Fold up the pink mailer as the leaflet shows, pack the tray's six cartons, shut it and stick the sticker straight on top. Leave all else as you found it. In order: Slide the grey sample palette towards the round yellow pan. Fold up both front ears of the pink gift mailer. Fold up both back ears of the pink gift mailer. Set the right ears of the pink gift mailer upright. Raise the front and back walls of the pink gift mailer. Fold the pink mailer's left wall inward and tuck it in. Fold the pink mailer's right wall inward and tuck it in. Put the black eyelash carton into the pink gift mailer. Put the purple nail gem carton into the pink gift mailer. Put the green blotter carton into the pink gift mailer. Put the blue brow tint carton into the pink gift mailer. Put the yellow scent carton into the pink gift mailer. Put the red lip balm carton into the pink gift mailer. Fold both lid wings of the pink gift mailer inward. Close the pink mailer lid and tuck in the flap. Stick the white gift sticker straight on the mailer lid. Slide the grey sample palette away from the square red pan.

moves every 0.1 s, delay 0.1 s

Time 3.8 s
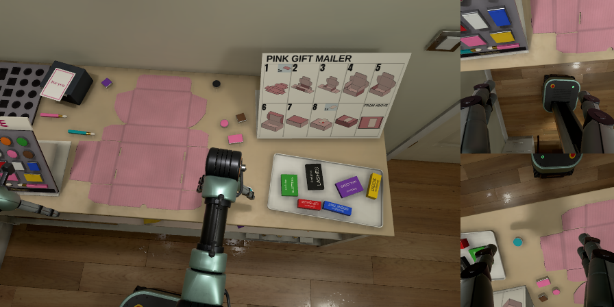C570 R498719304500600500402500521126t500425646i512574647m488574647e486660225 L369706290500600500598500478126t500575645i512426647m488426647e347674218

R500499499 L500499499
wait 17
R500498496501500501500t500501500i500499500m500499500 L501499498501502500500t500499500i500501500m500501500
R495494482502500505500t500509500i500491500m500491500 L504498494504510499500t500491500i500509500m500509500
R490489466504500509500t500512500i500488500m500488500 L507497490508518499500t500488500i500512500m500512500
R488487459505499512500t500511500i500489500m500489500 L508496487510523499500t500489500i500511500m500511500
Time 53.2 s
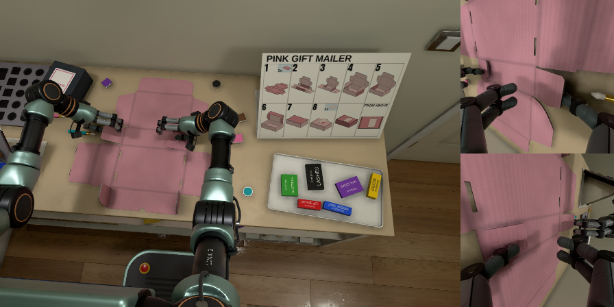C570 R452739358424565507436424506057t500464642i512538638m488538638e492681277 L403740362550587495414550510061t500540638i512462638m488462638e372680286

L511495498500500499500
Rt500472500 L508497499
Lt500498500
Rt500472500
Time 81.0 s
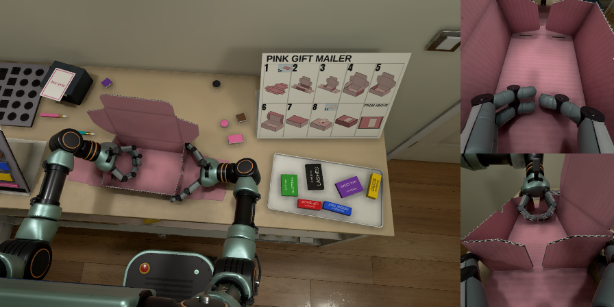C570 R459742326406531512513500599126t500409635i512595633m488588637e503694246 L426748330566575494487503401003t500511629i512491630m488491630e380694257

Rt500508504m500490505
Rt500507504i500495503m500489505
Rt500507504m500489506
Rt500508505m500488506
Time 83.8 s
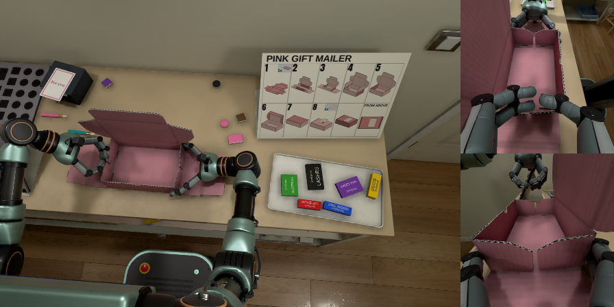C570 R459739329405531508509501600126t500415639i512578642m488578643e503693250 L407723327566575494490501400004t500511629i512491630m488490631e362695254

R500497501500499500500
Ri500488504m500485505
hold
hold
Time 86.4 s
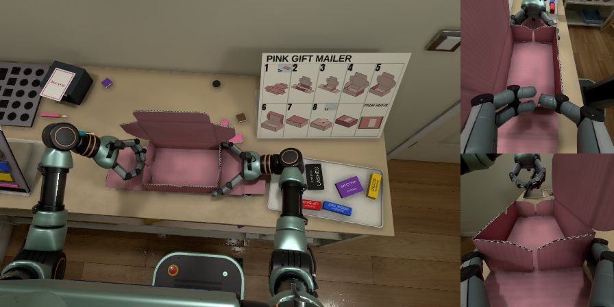C570 R491737328405531506507501600126t500414639i512577643m488578643e536693249 L437721325567574495492501400004t500511629i512491630m488490631e391694251

hold
hold
R499499499m500488504
Lt500502500i500498500m500499500
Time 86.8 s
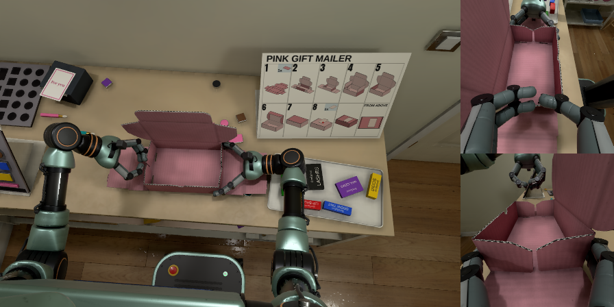C570 R492737328405531506507501600126t500414639i512577643m488578643e536693249 L438721325567574495492501400004t500511629i512491630m488490631e392694251

R501501499 L494499496505506500500t500510500i500490500m500490500
R501504499 L483500492514514499500t500518501i500485500m500482500
R500506499 L474501490519520498500t500522504i500477506m500477506
R499506498 L471501489521522497500t500519508i500479508m500481507
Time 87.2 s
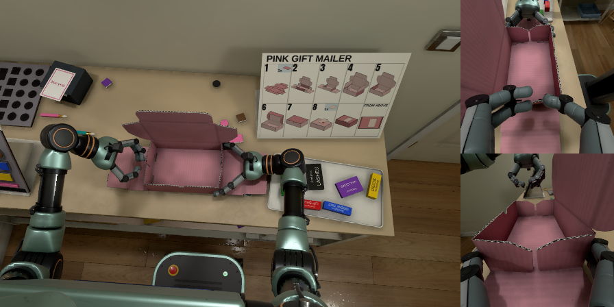C570 R492738328405531506507501600126t500414639i512577643m488578643e536693250 L434721323567574496482510402020t500520630i512483630m488482631e387694249

R499506499 L473502490521522497500i500486506m500488506
R500506499 L475503490520521498500t500506504i500493503m500494503
R500506499 L479503489520521498500
R500505499 L483504487520522498500
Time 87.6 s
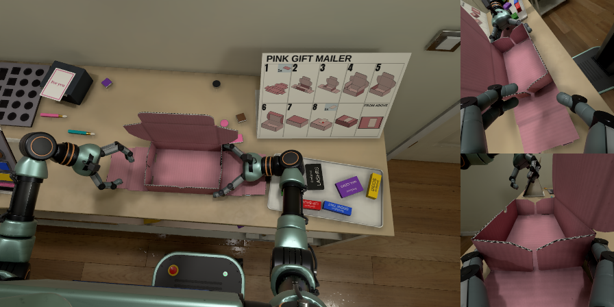C570 R492741328405531506507501600126t500414639i512578643m488578643e536692251 L422722320568573497454539420058t500538637i512463638m488464638e372690244

L488506486521522498500
L494507486521522498500
R501501500 L497508485520522498500
L499508484521522498500
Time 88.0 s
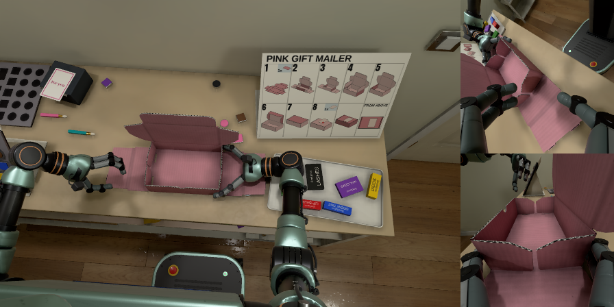C570 R492742327405531506507500600126t500414639i512578643m488578643e536692252 L417725315569572496435560454060t500539638i512462638m488463638e365686238

L499508484521522498500
L499507484520522498500
L499505488515516498500
L500502494507507499500
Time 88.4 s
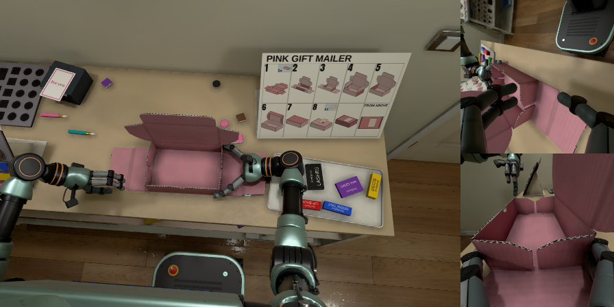C570 R492742328405531506506500600126t500414639i512578643m488578643e536692252 L416729308570571495429570497060t500539637i512462638m488463638e362685233

L500500498502502500500
hold
hold
R500499500496500500500 L500505498
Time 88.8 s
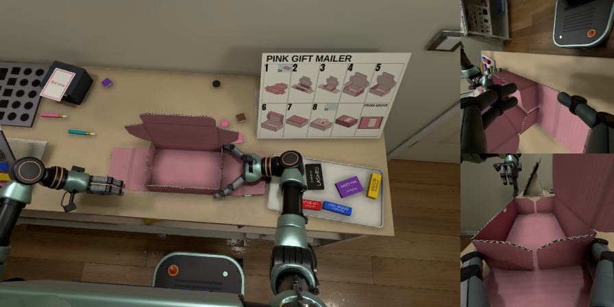C570 R492742328405531506506500600126t500414639i512577643m488578643e536692252 L416730307571570495430571506060t500539637i512462638m488463638e361684231

R500497502491500500500 L500514496
R501495504488500500500i500486505m500489504 L500520495500499501500
R501494504487500500500 L500520496
R501495504488500501500 L500517498
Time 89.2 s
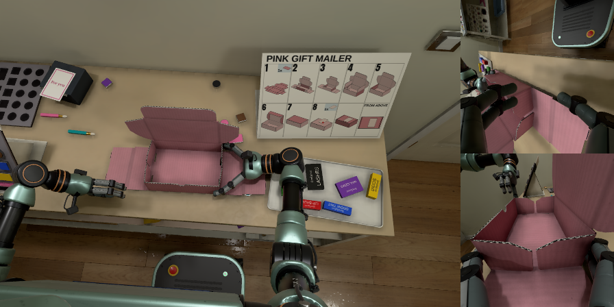C570 R492740329405531503506510599126t500414639i512577643m488578643e536691255 L416735306571571495430571506060t500539637i512462638m488463638e364685230

R501495505488500501500 L501514500
R500497504490500500500 L501509507
R500499501 L500504516
L500500523
